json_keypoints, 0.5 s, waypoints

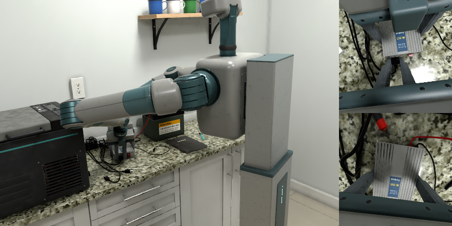R 676 -4 18, 1 -1 -100, -57 -82 0, 108. L 624 62 30, 34 -24 -91, -57 -82 1, 24. Base. Camera -494 1107 694, 58 -77 -28, -80 -59 -4
{"right": {"points": [674.8, -3.2, 138.3, 712.4, 48.5, 18.3, 639.4, -56.5, 18.3]}, "left": {"points": [583.2, 90.9, 138.6, 611.4, 43.7, 29.7, 636.4, 79.7, 29.4]}, "base": [0.0, 0.0, 0.000]}

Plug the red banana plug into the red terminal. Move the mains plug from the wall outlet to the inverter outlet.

{"right": {"points": [677.1, -4.8, 136.2, 710.9, 42.7, 15.9, 642.9, -53.3, 16.4]}, "left": {"points": [583.7, 93.5, 135.9, 615.0, 51.3, 26.6, 634.3, 79.6, 26.6]}, "base": [-0.1, -0.2, 0.000]}
